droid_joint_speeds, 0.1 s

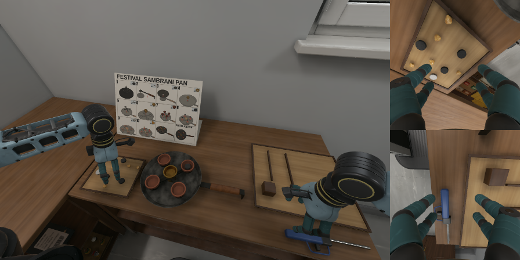R joints 53 75 -62 137 78 -91 57, 334 -246 105, 0 0 -100, 100 4 0, 66, tips 19 -41 132, 19 41 131, -19 41 131, -19 -41 131. L joints 63 82 -73 119 80 -95 76, 359 382 89, -15 15 -98, -78 -63 2, 78, tips 19 46 131, 19 -48 132, -19 -47 131, -19 47 131. Torso joints 643. Base. Head 12 45. Camera 132 17 585, 69 15 -71, 21 -98 0

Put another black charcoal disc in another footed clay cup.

[0.00, 0.00, 0.00, 0.00, 0.00, 0.00, 0.00, 0.41, 0.000, 0.000, 0.000, 0.000, 0.000, 0.000, 0.000, 0.000, 0.000, 0.000, 0.000, 0.000, -0.08, 0.44, 0.00, 0.08, 0.43, 0.70, -0.64, 0.48, 0.000, -0.042, 0.001, 0.000, 0.033, 0.001, 0.000, 0.034, 0.001, 0.000, -0.024, 0.001, 0.000, 0.000, 0.000, 0.00, 0.00, 0.00]
